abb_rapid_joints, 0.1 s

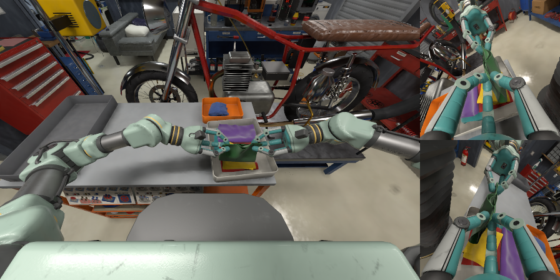R joints 74 74 -90 120 160 -48 21, 379 -159 1098, 1 93 -37, 100 -2 0, 1, tips 0 -10 148, 5 7 147, -4 7 147. L joints 57 40 -69 129 90 -42 91, 377 -52 1098, 4 -93 -38, -100 -4 0, 1, tips 0 9 148, 5 -7 147, -3 -8 146. Torso joints 459. Base. Head 0 52. Camera 101 -1 1487, 61 0 -79, 0 -100 0
T_ROB_R: MoveAbsJ [73.9,73.6,-90.0,120.3,159.7,-47.5,20.9], vmax, fine, tool0;
T_ROB_R: g_MoveTo 0.8;
T_ROB_R: Set_thumb [0.0,-9.6,148.2];
T_ROB_R: Set_index [4.6,6.7,146.8];
T_ROB_R: Set_middle [-3.6,6.6,146.8];
T_ROB_L: MoveAbsJ [57.1,40.5,-68.7,129.0,90.3,-42.5,90.8], vmax, fine, tool0;
T_ROB_L: g_MoveTo 1.4;
T_ROB_L: Set_thumb [0.0,8.8,148.4];
T_ROB_L: Set_index [4.7,-7.3,146.9];
T_ROB_L: Set_middle [-3.3,-8.0,145.8];
Set_torso [458.6];
Set_base [0.0,0.0,0.0];
Set_head [0.0,52.0];

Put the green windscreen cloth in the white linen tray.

T_ROB_R: MoveAbsJ [69.9,75.7,-89.3,117.1,162.7,-49.0,15.3], vmax, fine, tool0;
T_ROB_R: g_MoveTo 9.5;
T_ROB_R: Set_thumb [0.0,9.2,138.0];
T_ROB_R: Set_index [-11.8,-6.5,133.9];
T_ROB_R: Set_middle [12.8,-7.4,134.0];
T_ROB_L: MoveAbsJ [53.6,35.8,-69.1,127.9,79.0,-43.7,98.8], vmax, fine, tool0;
T_ROB_L: g_MoveTo 9.1;
T_ROB_L: Set_thumb [0.0,-10.8,137.6];
T_ROB_L: Set_index [-12.5,7.1,133.3];
T_ROB_L: Set_middle [11.3,6.2,134.2];
Set_base [0.0,-0.2,0.0];
Set_head [-0.1,52.0];
